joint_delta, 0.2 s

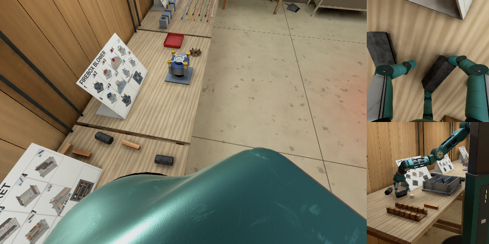R joints -87 46 36 -47 -65 -103, 196 566 39, 12 5 -99, -90 -41 -13, 83, tips 0 -37 152, 49 28 152, -49 28 152. Torso joints 765. Base. Camera 80 -45 784, 38 -35 -86, -67 -74 0

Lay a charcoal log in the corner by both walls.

R500499507502496495485t500500500i486492499m514492499 B500500500
